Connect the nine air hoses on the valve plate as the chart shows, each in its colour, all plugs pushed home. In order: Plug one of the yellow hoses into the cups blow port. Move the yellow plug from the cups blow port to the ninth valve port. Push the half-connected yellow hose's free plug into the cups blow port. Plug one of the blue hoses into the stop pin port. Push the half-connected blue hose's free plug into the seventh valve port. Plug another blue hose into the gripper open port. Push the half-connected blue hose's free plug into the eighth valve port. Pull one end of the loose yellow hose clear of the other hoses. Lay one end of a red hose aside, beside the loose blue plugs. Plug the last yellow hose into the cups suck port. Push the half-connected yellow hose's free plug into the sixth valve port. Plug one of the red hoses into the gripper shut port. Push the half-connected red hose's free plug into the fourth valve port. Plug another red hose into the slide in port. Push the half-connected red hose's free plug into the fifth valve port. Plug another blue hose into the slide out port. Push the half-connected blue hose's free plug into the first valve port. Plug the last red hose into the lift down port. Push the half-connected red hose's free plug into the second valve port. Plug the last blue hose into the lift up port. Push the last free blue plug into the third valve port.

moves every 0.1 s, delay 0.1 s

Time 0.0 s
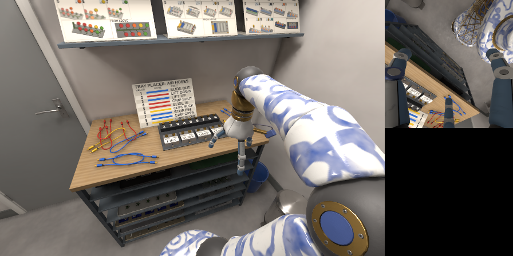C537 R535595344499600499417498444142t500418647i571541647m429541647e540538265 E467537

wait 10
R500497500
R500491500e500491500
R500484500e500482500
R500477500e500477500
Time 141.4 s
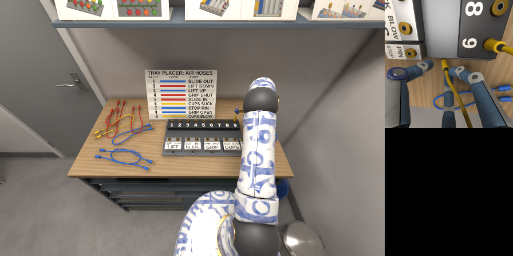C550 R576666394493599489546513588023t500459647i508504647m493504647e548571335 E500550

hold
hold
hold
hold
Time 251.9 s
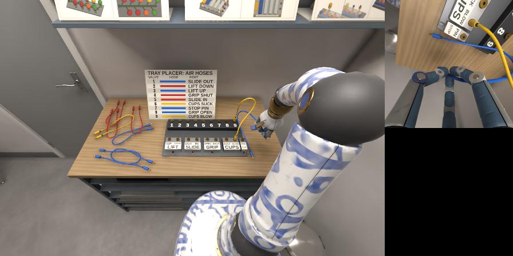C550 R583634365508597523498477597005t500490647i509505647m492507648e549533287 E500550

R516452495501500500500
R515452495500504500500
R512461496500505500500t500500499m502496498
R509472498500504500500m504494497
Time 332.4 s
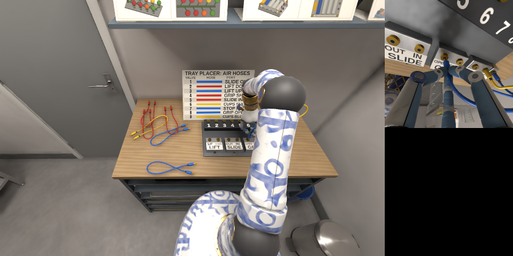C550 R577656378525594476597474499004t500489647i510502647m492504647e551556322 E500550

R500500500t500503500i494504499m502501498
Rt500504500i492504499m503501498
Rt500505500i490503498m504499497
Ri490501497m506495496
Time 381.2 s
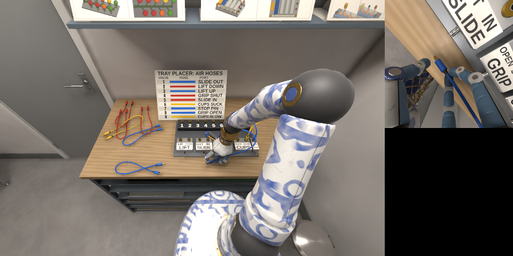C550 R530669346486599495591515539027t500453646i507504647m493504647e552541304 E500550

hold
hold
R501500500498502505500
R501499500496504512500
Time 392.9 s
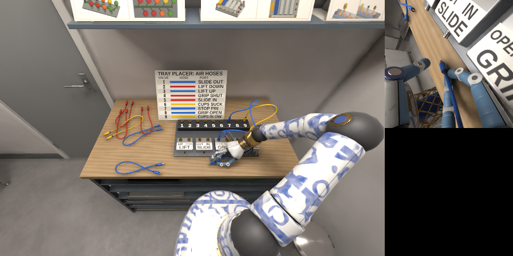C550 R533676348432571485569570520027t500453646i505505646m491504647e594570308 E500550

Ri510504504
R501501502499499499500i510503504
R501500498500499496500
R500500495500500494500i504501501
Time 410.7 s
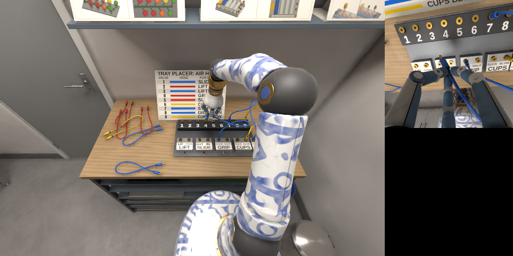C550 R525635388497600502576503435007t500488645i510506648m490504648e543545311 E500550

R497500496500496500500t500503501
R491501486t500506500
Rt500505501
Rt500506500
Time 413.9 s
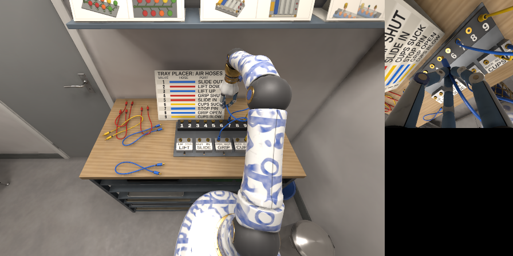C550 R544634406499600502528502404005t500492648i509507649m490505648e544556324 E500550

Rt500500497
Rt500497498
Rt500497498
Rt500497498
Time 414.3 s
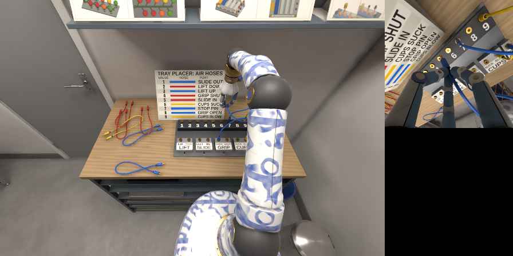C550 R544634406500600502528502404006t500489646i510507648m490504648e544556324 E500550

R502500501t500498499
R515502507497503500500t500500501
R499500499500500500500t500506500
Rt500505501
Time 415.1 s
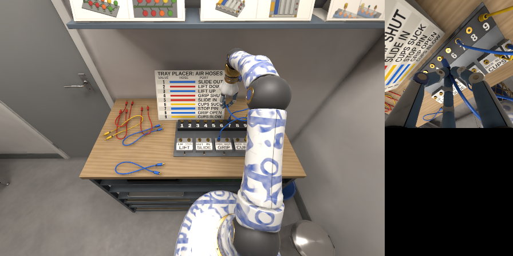C550 R544634406500600502528502404004t500493647i509507649m490505648e544556324 E500550

R516502505496503500500t500500499
R529505512493506501500t500497498
R536507515492507501500
R536506515492507500500t500497498
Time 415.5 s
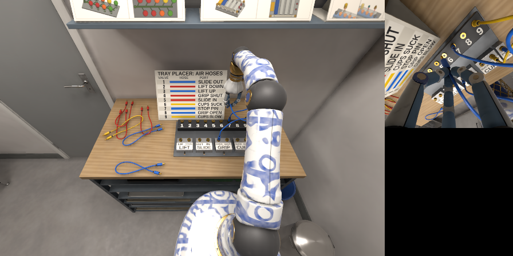C550 R554635410498600494521494402006t500490646i510507649m490504648e548567332 E500550

R534510510492507500500t500497499
R530521499492508500500t500498500
R523527490492507500500t500500502
R511524485494505500500t500505501
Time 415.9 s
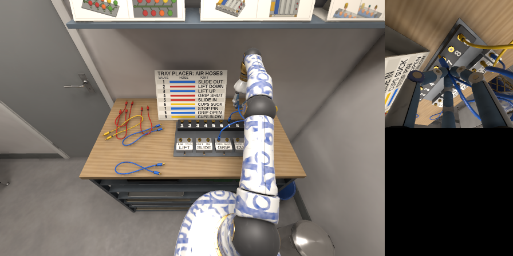C550 R566643410497598483511483402006t500488645i510506648m490504648e553585340 E500550

R493489504503498500500
Rt500505500
Rt500504501
Rt500503500
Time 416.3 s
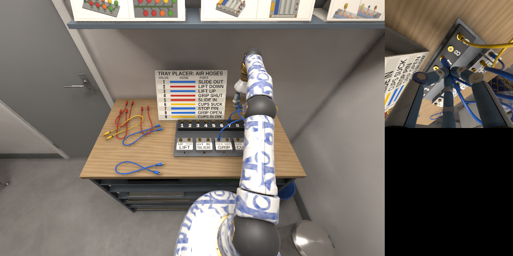C550 R565640411497599485513486402005t500492647i509507649m490505648e552583340 E500550

Rt500501500
R501503498499500500500t500498499
R506510495497501500500t500496499
R509516491496502500500t500496498
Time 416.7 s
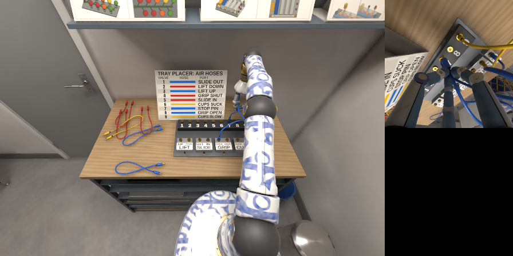C550 R566642410497599484512484402005t500491647i510507649m490505648e553584340 E500550

R506518487496503500500t500496498
R502513488497503500500
R500506493t500500501
R500500500500500500500t500504501
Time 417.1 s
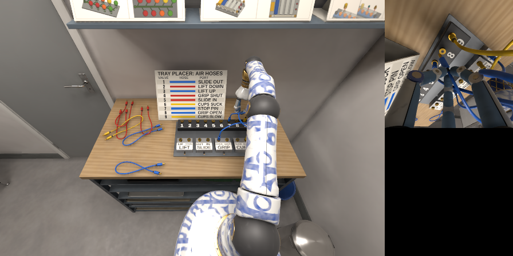C550 R567648406496598479509480402007t500487645i509506648m490504648e554581338 E500550

Rt500505501
Rt500505501
Rt500505501
Rt500505500
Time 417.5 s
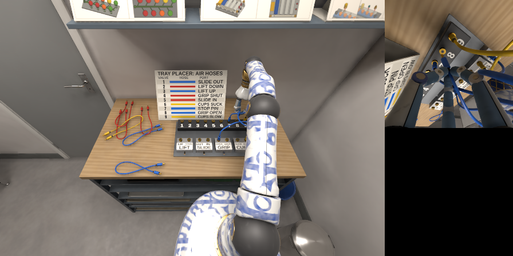C550 R567647406496598480509480402005t500491648i509506648m490504648e554581339 E500550

Rt500504498
R500501500t500501497
R501502499t500496499
R501502499t500497498
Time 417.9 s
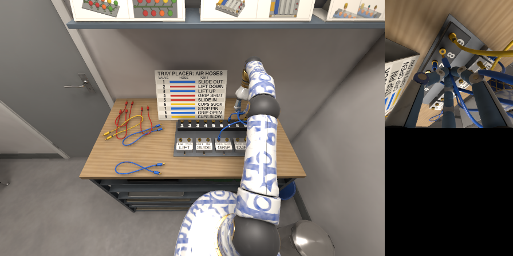C550 R567648406496598480509480402005t500491647i510507648m490505648e554581338 E500550

R501501499500501500500t500497498
Ri497498498
Rt500501499
Rt500503501
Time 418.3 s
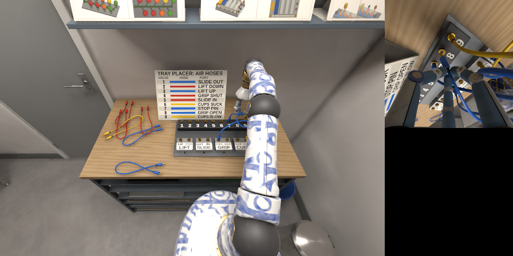C550 R568648406496598480508480402007t500488645i510506648m490504648e554581338 E500550

Rt500506501
hold
Rt500506500
hold
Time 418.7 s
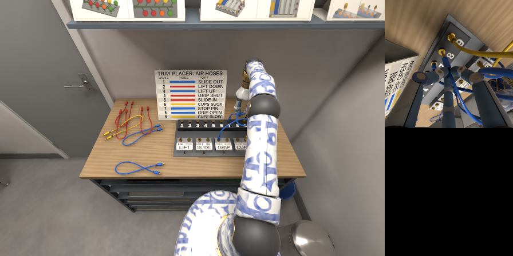C550 R568648406496598480508480402005t500491647i510507648m490505648e554581338 E500550

hold
R499499499t500502498
R499498498500499500500t500500497
Rt500497498
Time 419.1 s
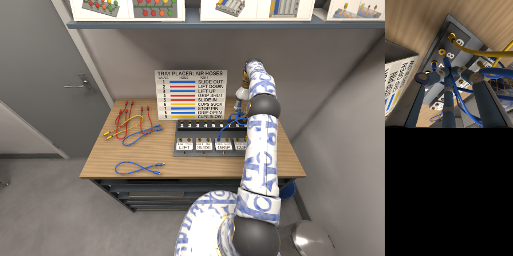C550 R567648405496598480509480402005t500491647i510507648m490505648e554580338 E500550

Rt500497498
R500500500t500496499i496497498
Rt500497501
Rt500499502
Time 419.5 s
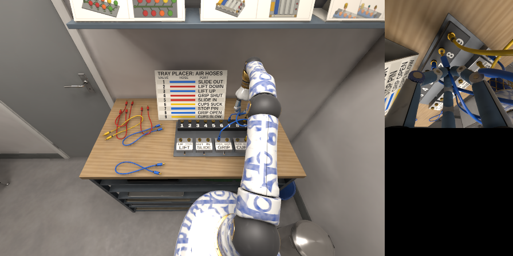C550 R567647405496598480509480402007t500488645i510505648m490504648e554580338 E500550

Rt500505501i497499499
Rt500505501
R499503499t500506501
R497508496t500506500
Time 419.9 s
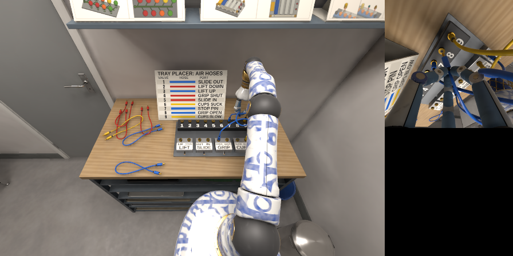C550 R567648405496598480509480402005t500490648i510506648m490504648e554580338 E500550

R496512494t500505498
R496515494t500503497i496497498
R497512495t500497498
Rt500497498
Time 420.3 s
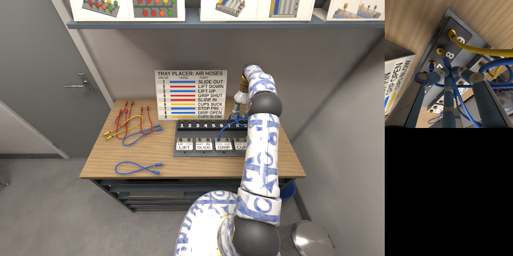C550 R566653403496598480509480402005t500492646i510507649m491505648e553577337 E500550

R500502499t500497498i497497498
Rt500496499
Rt500497501
Rt500499502
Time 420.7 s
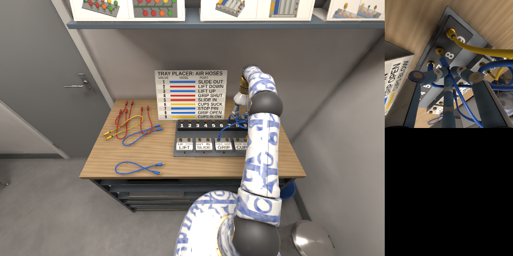C550 R566654403496598480509480402007t500488645i510506648m491504648e553577337 E500550

Rt500505501
Rt500505501
Rt500505501
Rt500506500
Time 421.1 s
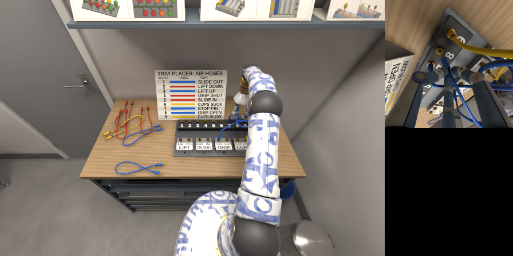C550 R566654403496598480509480402005t500490648i510507648m491505648e553577337 E500550

Rt500505499
R500500500t500503497
Rt500499498
Rt500496498
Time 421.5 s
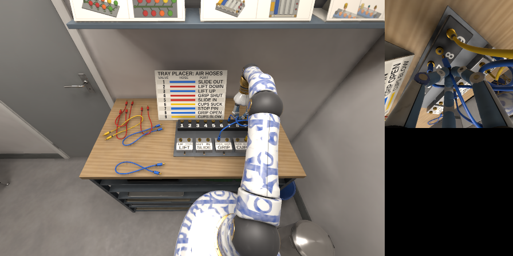C550 R566654403496598480509480402005t500491647i510507648m491505648e553577337 E500550

Rt500497498
Rt500497498
Rt500499499
Rt500501501
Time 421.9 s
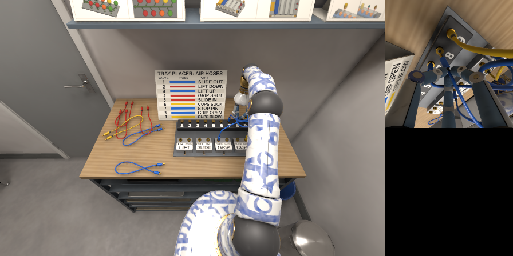C550 R566654403496598480509480402007t500488645i510506648m491504648e553577337 E500550

Rt500506501
Rt500505501
Rt500505500
Rt500505500
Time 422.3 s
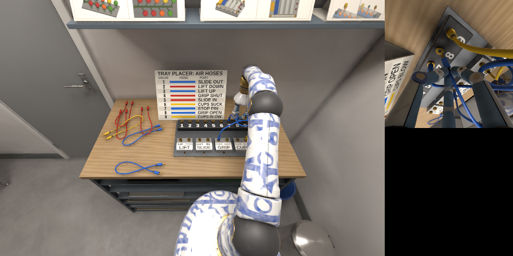C550 R566654403496598480509480402005t500491647i510507648m491505648e553577337 E500550

Rt500504500
Rt500502499
Rt500500498
Rt500497498
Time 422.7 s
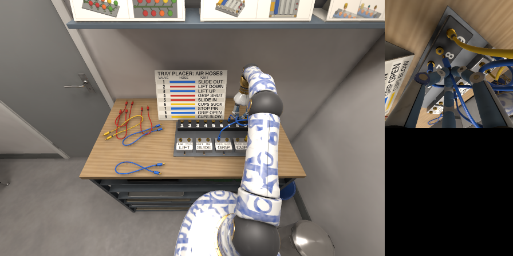C550 R566654403496598480509480402005t500492647i510507648m491505648e553577337 E500550

Rt500497498
Rt500496498
hold
Rt500499501
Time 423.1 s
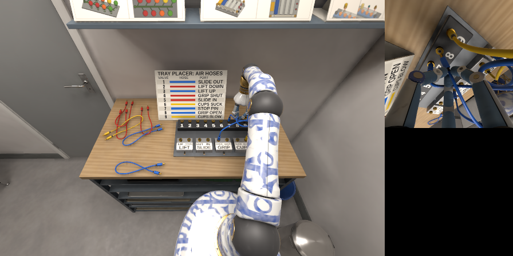C550 R566654403496598480509480402007t500487645i510506648m491504647e553577337 E500550

Rt500506500
Rt500505501
Rt500505501
Rt500505500
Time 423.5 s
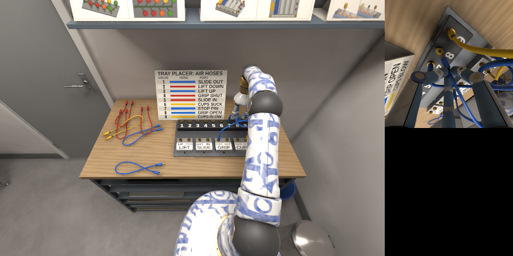C550 R566654403496598480509480402005t500491646i510506648m491504647e553577337 E500550

Rt500504500
hold
Rt500501500
R500500501499500500500t500498499
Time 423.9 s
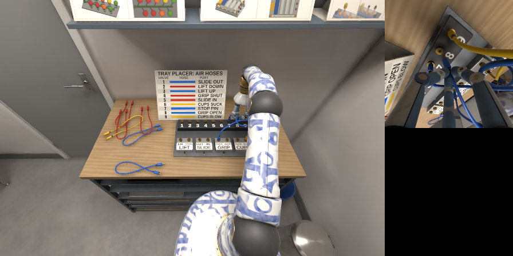C550 R566654403496598480509480402004t500492647i510507648m491505648e553577337 E500550

R501499505497500501500t500496498
R503500509495500502500
R504502511494500502500t500496498
R502504505494500501500t500498500e500570519
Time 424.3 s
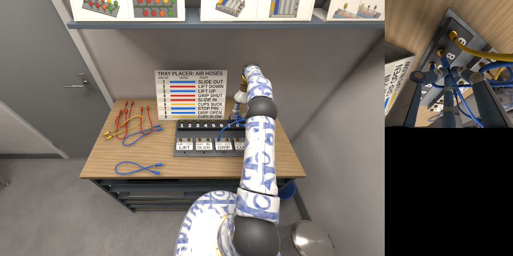C550 R567653406494596474510475404007t500488645i510506648m491505648e554591342 E500550

Rt500500502e499546510
R500498499502500500500t500505501
Rt500505501
Rt500505501
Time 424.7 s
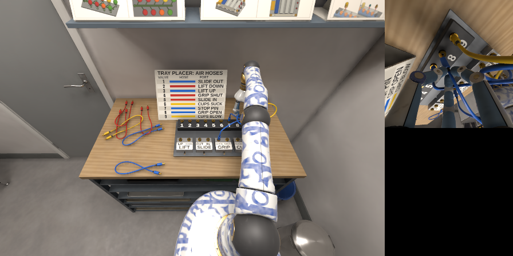C550 R567652406494596474510474404006t500489647i510507648m491505648e554593343 E500550

Rt500506500
Rt500505499
R500501500499500500500t500503497
R500502500498501500500t500499498
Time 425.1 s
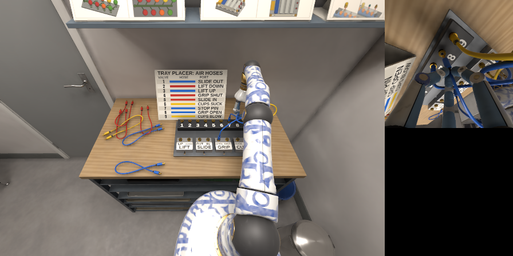C550 R567652406494596473510474404005t500492648i510508648m491506648e554595343 E500550

R500504499497501500500t500497498
Rt500497498e498513502
Rt500497498
Rt500498499
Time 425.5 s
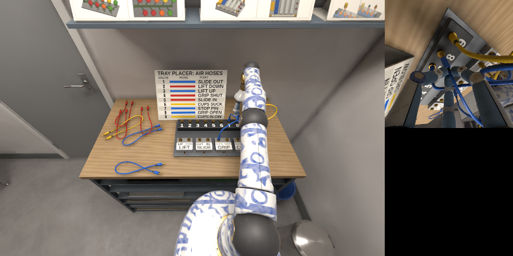C550 R567654406494595471509471405007t500488645i510506648m491505648e554601344 E500550

Rt500501501
R500499500t500506501
R500499500t500505501
Rt500506500
